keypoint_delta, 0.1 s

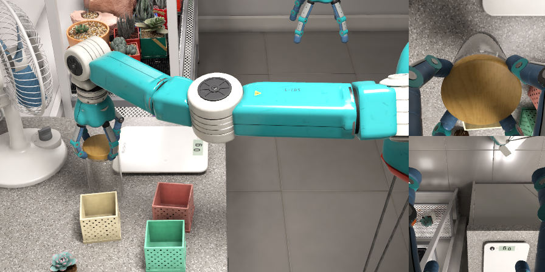R 245 753 1365, 0 100 0, -72 0 -70, 126, tips 0 -73 123, 72 0 123, 0 72 123, -72 0 123. L -235 884 1109, -2 100 1, 72 1 70, 68, tips 0 45 123, 39 0 123, 0 -36 122, -41 0 123. Camera 1029, -1 61 79, 100 2 0

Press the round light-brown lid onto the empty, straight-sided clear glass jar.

R500500500500500500500500500 L500506500490499491511499511t500464487i457503479m498541478r547503477
